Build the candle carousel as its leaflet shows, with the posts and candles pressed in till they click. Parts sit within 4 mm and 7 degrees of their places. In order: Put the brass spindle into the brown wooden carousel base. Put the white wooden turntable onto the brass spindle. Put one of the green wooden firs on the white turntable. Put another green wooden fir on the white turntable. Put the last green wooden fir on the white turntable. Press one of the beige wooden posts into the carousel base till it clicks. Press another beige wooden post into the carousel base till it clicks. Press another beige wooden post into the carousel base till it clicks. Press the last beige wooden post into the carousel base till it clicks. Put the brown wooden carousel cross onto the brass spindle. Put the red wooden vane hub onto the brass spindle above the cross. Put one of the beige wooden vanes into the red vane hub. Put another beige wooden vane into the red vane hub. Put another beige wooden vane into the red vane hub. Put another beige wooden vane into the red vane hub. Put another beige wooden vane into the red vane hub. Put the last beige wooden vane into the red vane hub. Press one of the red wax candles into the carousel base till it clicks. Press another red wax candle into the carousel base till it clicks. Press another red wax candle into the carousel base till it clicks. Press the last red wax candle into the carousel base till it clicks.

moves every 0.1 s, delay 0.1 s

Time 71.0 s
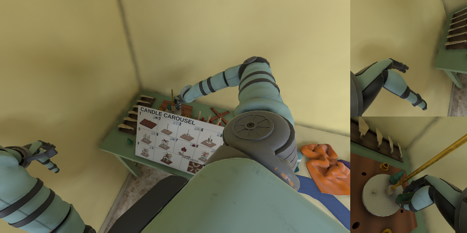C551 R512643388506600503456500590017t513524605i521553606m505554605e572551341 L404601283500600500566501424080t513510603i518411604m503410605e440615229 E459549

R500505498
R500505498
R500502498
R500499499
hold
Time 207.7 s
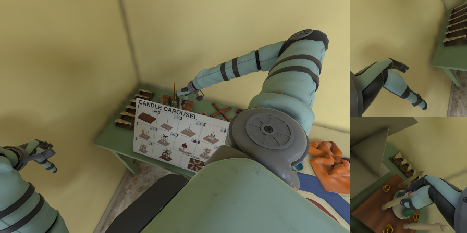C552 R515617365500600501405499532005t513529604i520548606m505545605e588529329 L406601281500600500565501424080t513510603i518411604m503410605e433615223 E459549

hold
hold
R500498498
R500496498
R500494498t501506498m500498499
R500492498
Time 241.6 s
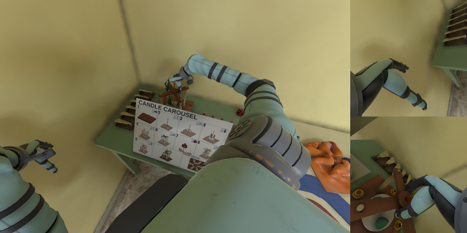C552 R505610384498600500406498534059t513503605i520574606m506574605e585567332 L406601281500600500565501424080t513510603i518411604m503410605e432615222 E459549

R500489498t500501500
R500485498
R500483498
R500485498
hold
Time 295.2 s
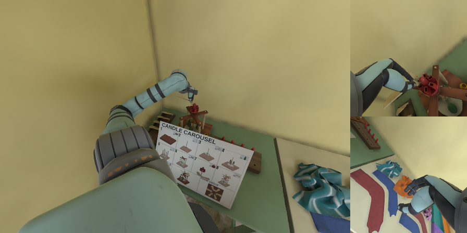C542 R656586192510599502543494590032t513517604i520561605m506562605e590559124 L524598387514599504456509410000t512467604i514455605m506462553e442582342 E561541

hold
L499499500499498501500
L499499501498496501500
L500499502497495501500
L500501502497495502500
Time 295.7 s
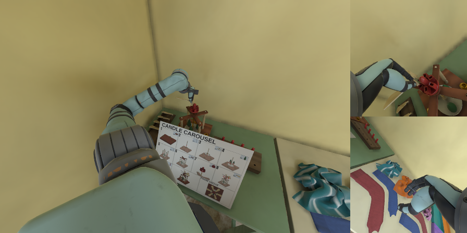C542 R656586192510599502543494590032t513517604i520561605m506562605e590559124 L524598387513599502459507409000t513467604i514454606m506462553e442581342 E561541

L499504501498496502500
L499505500499498501500
L499505499499499500500e502505499
L499505499e502507498
L499505499
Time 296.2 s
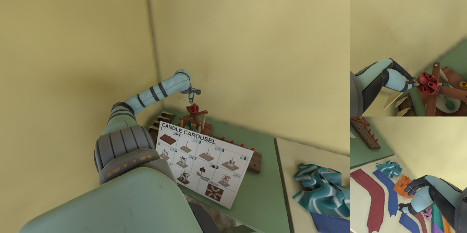C542 R656586192510599502543494590032t513517604i520561605m506562605e590559123 L524601388510600499464503407000t513467604i514454606m506462553e444580343 E561541

L499504499
L499502500
L499500500
hold
hold
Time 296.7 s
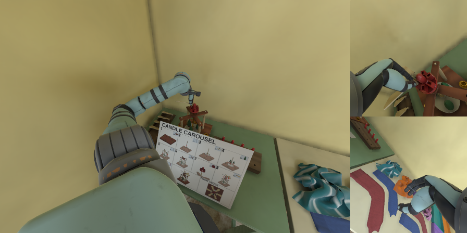C542 R656586192510599502543494590032t513517604i520561605m506562605e590559124 L524603388510599499465503406000t513467604i514454606m506462553e444582343 E561541

hold
L499501499501501501500
L499503498503502502500
L499503498503502502500
L499502498503502501500
L500501499502503501500
L500499500501505501500
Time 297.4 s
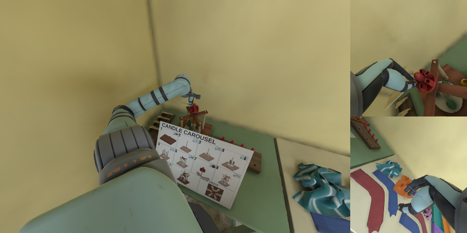C542 R656586192510599502543494590032t513517604i520561605m506562605e590559124 L524605388508600502462505408000t513467604i514454606m506462553e443583342 E561541

L500498501500509500500
L500499502500512499500
L500499502500514499500
L500498502500515500500
L501499502500516500500
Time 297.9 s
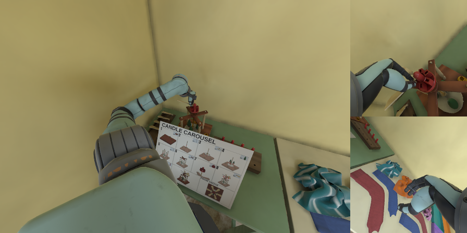C542 R656586192510599502543494590032t513517604i520561605m506562605e590559124 L524606388508600502445506416000t513467604i514454606m506462553e442584341 E561541

L501499502500516500500
L501499501500515500500
L502499501500515500500
L502499501500515499500e506504501
L501498501500515499500
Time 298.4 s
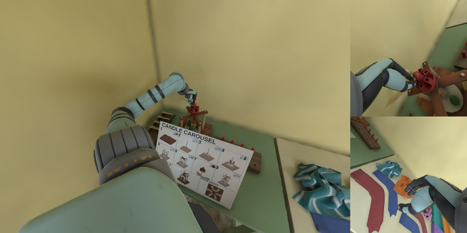C542 R656586192510599502543494590032t513517604i520561605m506562605e590559124 L525606389508600500423506437000t513467604i514454606m506462553e443584341 E561541

L501498501500515500500
L502498501500516500500
L502498500500516500500
L502498501501515500500
L502499501500515500500
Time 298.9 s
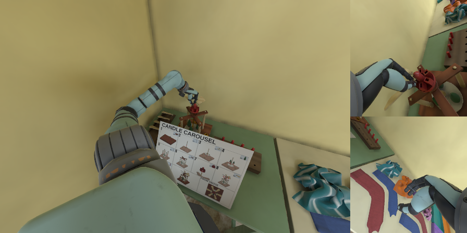C542 R656586192510599502543494590032t513517604i520561605m506562605e590559124 L526606390508600497409506460000t514467604i514454606m506462553e446585343 E561541

L502499500500515500500
L501499500500514500500
L501498500500513500500
L501498499500510500500
L501498499500506500500t501489496i502513495
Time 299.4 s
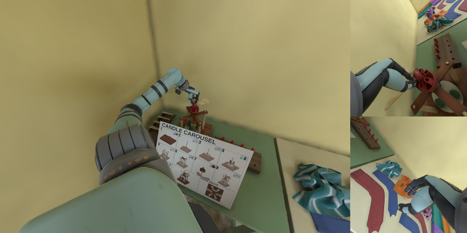C542 R656586192510599502543494590032t513517604i520561605m506562605e590559123 L527606390507600495401506489000t514467604i514454606m506462553e451584346 E561541

hold
L499498499500501500500
hold
hold
hold
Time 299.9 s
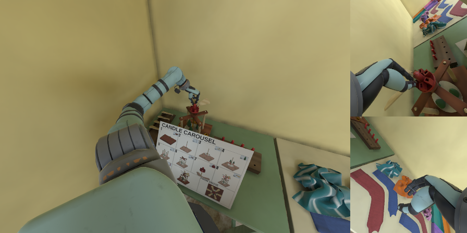C542 R656586192510599502543494590032t513517604i520561605m506562605e590559123 L528606390506600495400506495000t513467604i514454606m506462553e453583346 E561541

Lt500494498i501506498
Lt501500500i500501500
Lt500501500i500499500
Lt500502500i500499500
Lt500502500i500498500
Lt500502500i500497500
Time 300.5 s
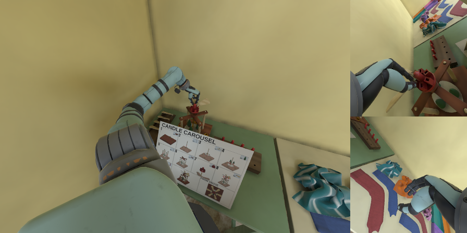C542 R656586192510599502543494590032t513517604i520561605m506562605e590559123 L528606390506600495400506495000t513469605i514452606m506462553e453583346 E561541

Lt500504500i499495500m500501504
hold
Lm500501506
Li500499499m500500505
hold
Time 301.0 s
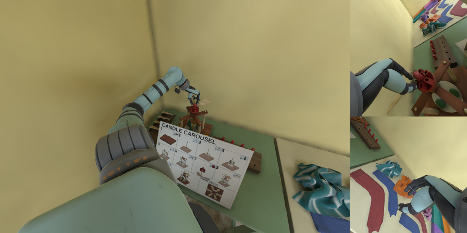C542 R656586192510599502543494590032t513517604i520561605m506562605e590559123 L528606390506600495400506495005t513473605i513447606m506464558e453583346 E561541

Lm500499503
Lm500500502
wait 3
L499491499e502499501
L498482499
L498476500
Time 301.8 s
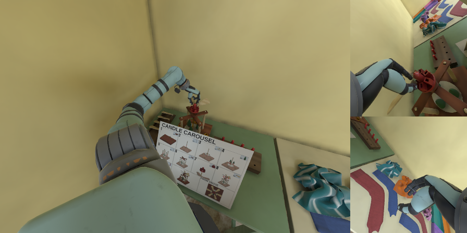C542 R656586192510599502543494590032t513517604i520561605m506562605e590559123 L528604390506600495400506495005t513473604i513447605m506464562e453583346 E561541

L498474500500498500500
L496479501500495500500
L492486501500493500500
L486494502501490501500
L480502504501487501500
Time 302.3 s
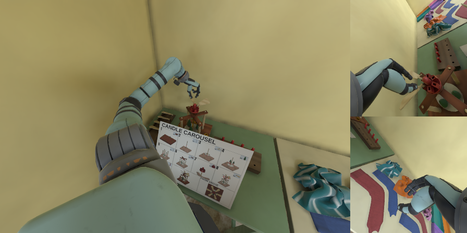C542 R656586192510599502543494590032t513517604i520561605m506562605e590559123 L526594391506600495401506489005t513473604i513447605m506464562e450576348 E561541

L473511504501485501500
L468520504500484501500
L464527505500483501500e478522479
L462531504501482501500
L461533503501482501500
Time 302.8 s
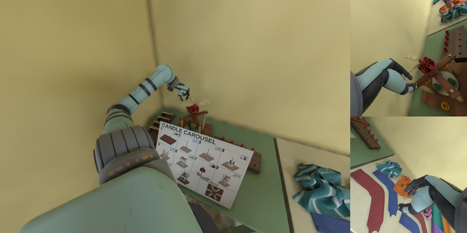C542 R656586192510599502543494590032t513517604i520561605m506562605e590559124 L511602394506600498408505461005t513473604i513447605m506464562e439582340 E561541

L461533502500483502500
L462533500500483502500
L463534499500482502500
L465535497500482502500e491522471
L467536495500483501500e494523470
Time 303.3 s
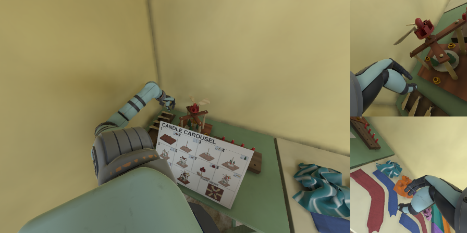C542 R656586192510599502543494590032t513517604i520561605m506562605e590559124 L490621395504600500427503432005t513473604i513447605m506464562e428593325 E561541

L470537492500483501500e496521470
L474537491500483502500e500521471
L480535490500485502500
L486533490500488501500
L491526492500493501500
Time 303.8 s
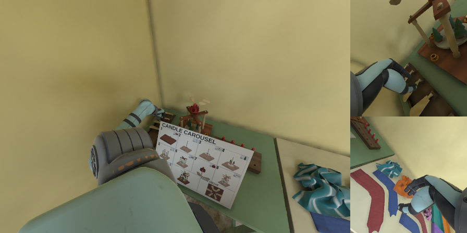C542 R656586192510599502543494590032t513517604i520561605m506562605e590559124 L475642391502600500452501412005t513473604i513447605m506464562e427605309 E561541

L495518495500497501500
L498509497
hold
hold
hold
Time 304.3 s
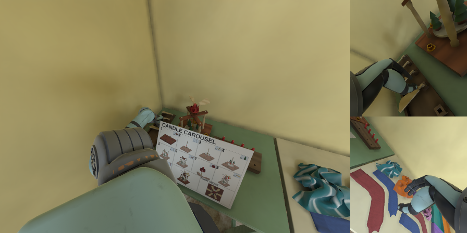C542 R656586192510599502543494590032t513517604i520561605m506562605e590559124 L473651389500600501458501409005t513473604i513447605m506464562e429609304 E561541

hold
hold
hold
L500498501
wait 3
L499505499
L499511498500499500500
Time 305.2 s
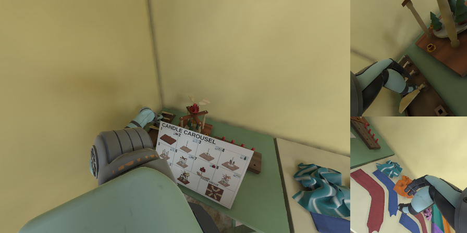C542 R656586192510599502543494590032t513517604i520561605m506562605e590559124 L473651389500600501458501409005t513473604i513447605m506464562e429609304 E561541

L499515498
L499517499t500497500i500501500
L499515500t500495500i500503500
L499510500
L499505499t499495500i500504500
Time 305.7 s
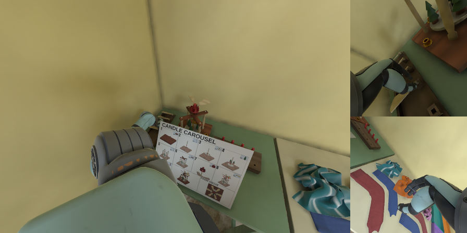C542 R656586192510599502543494590032t513517604i520561605m506562605e590559124 L473659389501600500458501409003t513472605i513448605m506464562e431612303 E561541

Lt499495500i500504500
L500499500t500495500
Lt500499500i500501500
Lt501495497i501505498
Lt502490495i502509496m500500497
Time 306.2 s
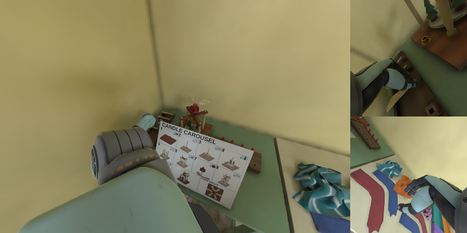C542 R656586192510599502543494590032t513517604i520561605m506562605e590559124 L473661389500600501458501409000t512467605i513452606m506464562e431612302 E561541

Lt502488495i502511496
Lt501489496
Lm500500497
L499496499
L499494500m500500497
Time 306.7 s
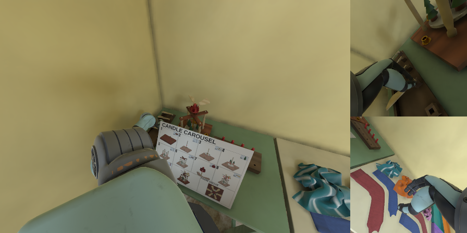C542 R656586192510599502543494590032t513517604i520561605m506562605e590559124 L473661389500600501458501409000t513466604i514453605m506463558e432612302 E561541

L500492500
L500491500m500500497
L499490500
L499490500
L499490500m500499499
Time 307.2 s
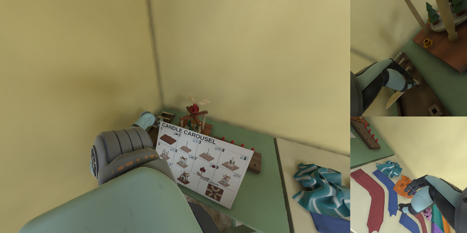C542 R656586192510599502543494590032t513517604i520561605m506562605e590559124 L473657389500600501459501409000t513465604i514453605m506463554e430611303 E561541

L499491500
hold
hold
hold
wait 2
L500492499
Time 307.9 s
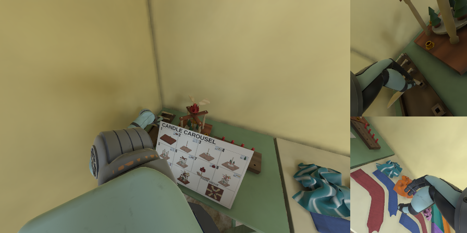C542 R656586192510599502543494590032t513517604i520561605m506562605e590559124 L472654389500600501458501409000t513465604i514453605m506462553e429610303 E561541

L500485500
L500483501e498498502
L502482501
L506480504501500500500
L511477508502500501500
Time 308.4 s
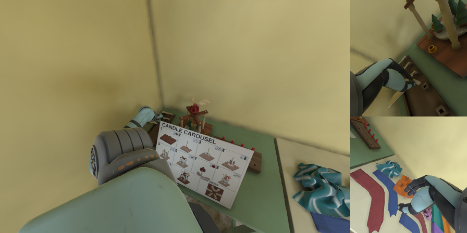C542 R656586192510599502543494590032t513517604i520561605m506562605e590559124 L473647389500600501458501409000t512465604i514453605m506462553e428608305 E561541

L517472509502501501500
L523466509503501501500
L528460509503500501500
L530457507503500502500
L530457502503501502500
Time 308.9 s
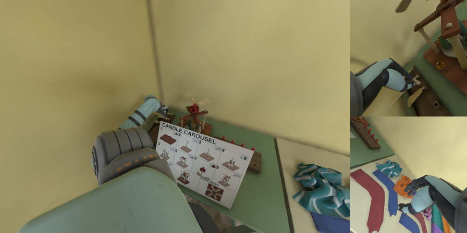C542 R656586192510599502543494590032t513517604i520561605m506562605e590559124 L484631394499600505458504409000t512465604i514453605m506462553e431604315 E561541

L531459497503501501500e513488525
L533461493502501501500t503490497m500500499e516489525
L536463490502501501500
L539467487
L540471486502500500500
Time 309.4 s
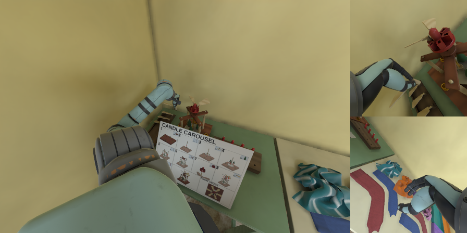C542 R656586192510599502543494590032t513517604i520561605m506562605e590559124 L502610392495599511456508410000t513465604i514453605m506462553e438597330 E561541

L537477488
L532482491500501500500
L525487494
L517492496
L508495498
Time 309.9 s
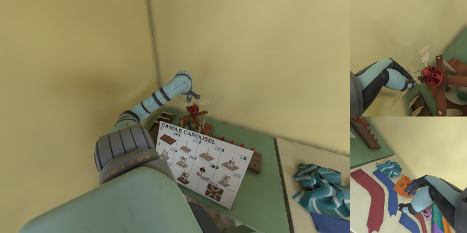C542 R656586192510599502543494590032t513517604i520561605m506562605e590559124 L521599387494599512456509411000t513465604i514453605m506462552e449589342 E561541

L502497499
hold
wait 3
L499499499
hold
L498499499
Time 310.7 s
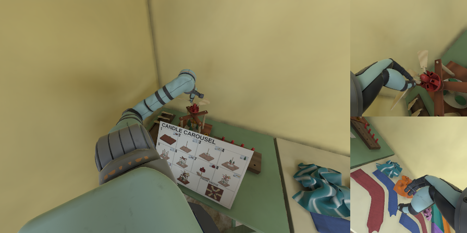C542 R656586192510599502543494590032t513517604i520561605m506562605e590559124 L524598386495599512456509411000t513465604i514453605m506462552e451588343 E561541

hold
L499499499
hold
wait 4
L500499501500499502500
L500499503499497504500
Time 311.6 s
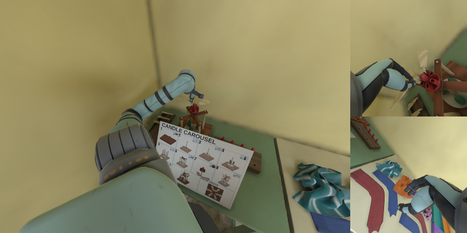C542 R656586192510599502543494590032t513517604i520561605m506562605e590559124 L524598386495599512456509411000t513465604i514453605m506462552e451588343 E561541

L501500504498497505500
L501501504498497505500
L500504502499498503500
L500505501500499502500
L499505500
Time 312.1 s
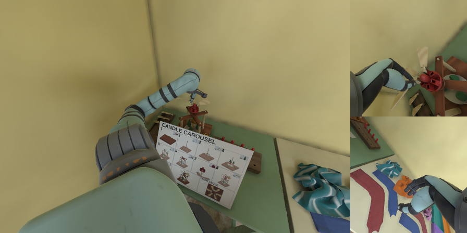C542 R656586192510599502543494590032t513517604i520561605m506562605e590559123 L524600388486599509460503408000t513465604i514453605m506462552e454585346 E561541

L498505500
L498505499t501490496i502511495
L499505499
hold
hold
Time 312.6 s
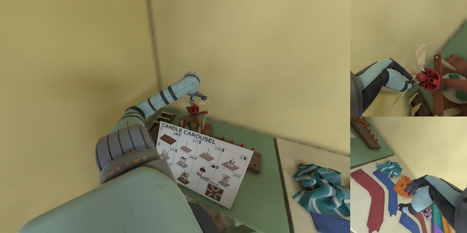C542 R656586192510599502543494590032t513517604i520561605m506562605e590559124 L524603388486598510460503408000t513466604i514453605m506462552e454587345 E561541

hold
hold
hold
L499499499500499500500i501508497
L499498499
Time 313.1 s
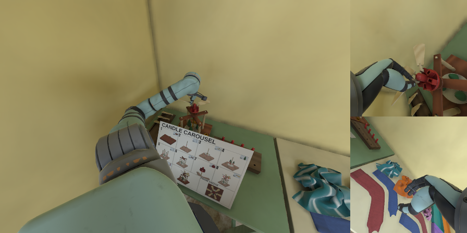C542 R656586192510599502543494590032t513517604i520561605m506562605e590559124 L524603388485598509460503408000t512466604i514454604m506462552e454587345 E561541

L499497500499498500500
L499497500
L499497499500499501500e504501501
L499497498500498501500
hold
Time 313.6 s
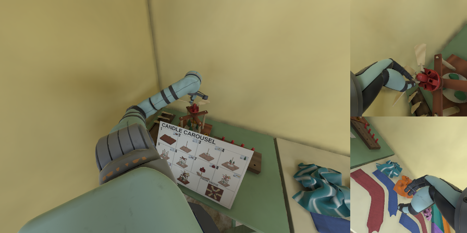C542 R656586192510599502543494590032t513517604i520561605m506562605e590559123 L524602388484598508463502407000t512466604i514453604m506462552e455586346 E561541

L499498499500498500500
hold
L499498500499499501500
hold
Lt503489496
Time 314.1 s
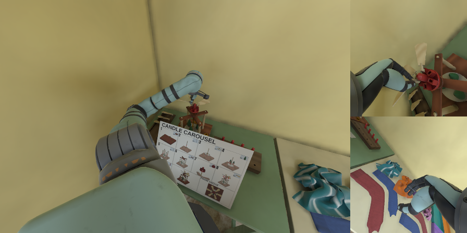C542 R656586192510599502543494590032t513517604i520561605m506562605e590559123 L524602388483598507466500406000t512466604i514453604m506462552e456586346 E561541

hold
hold
hold
L498499500
L497500500
L497502500
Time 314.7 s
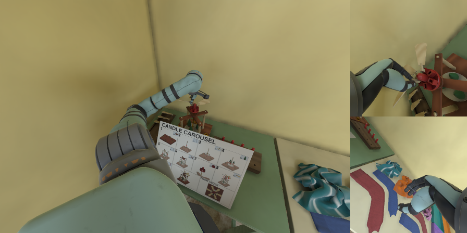C542 R656586192510599502543494590032t513517604i520561605m506562605e590559123 L524602388483598507466500406000t513466604i514453604m506462552e456585346 E561541

L498503500
L499503500
L499503499
hold
hold
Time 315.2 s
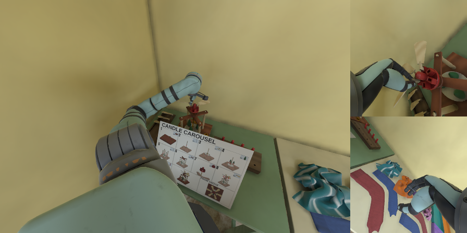C542 R656586192510599502543494590032t513517604i520561605m506562605e590559123 L523604388483598507466500406000t513466604i514453604m506462552e455587346 E561541

hold
L499499499502500501500
L500500499503500502500
L500501498502500502500
L500502498502500502500
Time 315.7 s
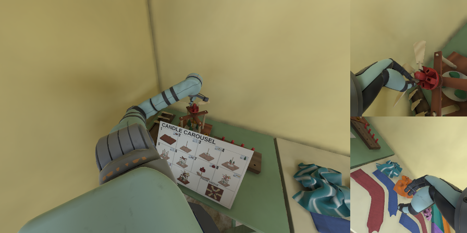C542 R656586192510599502543494590032t513517604i520561605m506562605e590559123 L523604388481598509466502406000t513466604i514453604m506462552e456587346 E561541

L501502498503500502500
L501501498503500503500
L500500498502501503500t504489496
L500500498502502502500
L499500499501504501500
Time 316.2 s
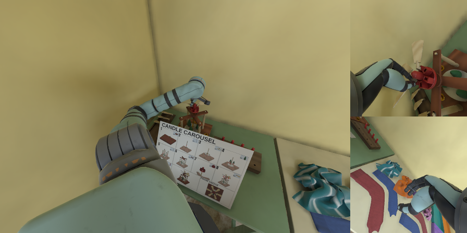C542 R656586192510599502543494590032t513517604i520561605m506562605e590559123 L524606387477596513465505406000t513466604i514453604m506462552e456587346 E561541

L499499501500508500500
L500498502500511500500
L500499502501513500500
L500499501501514499500
L500498501500515499500
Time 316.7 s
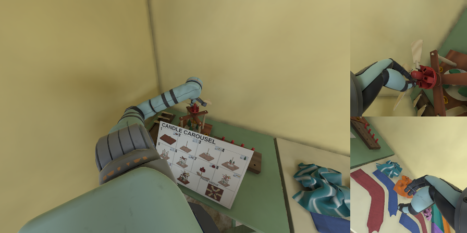C542 R656586192510599502543494590032t513517604i520561605m506562605e590559123 L524606388478596519450505414000t514466604i514453604m506462552e453587345 E561541

L501498501500515500500
L501498501500515500500
L500499502500515500500
L501499502500515500500
L501499501500515500500
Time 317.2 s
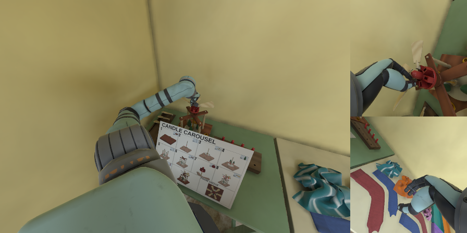C542 R656586192510599502543494590032t513517604i520561605m506562605e590559124 L525606389485596524427505431000t514466604i514453604m506462552e448586343 E561541

L501499500500514499500
L501499500500514499500
L502499501500515500500e499503498
L502499501500515500500
L501498500500515500500
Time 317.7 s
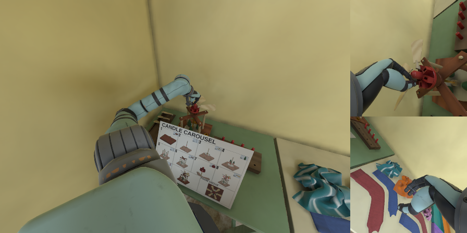C542 R656586192510599502543494590032t513517604i520561605m506562605e590559124 L526606390492596527411506455000t514466604i514453604m506462552e446587342 E561541

L501498500500515500500t501489496
L502499500500515500500
L501499500500513500500
L501498500500511500500
L501498499500509500500
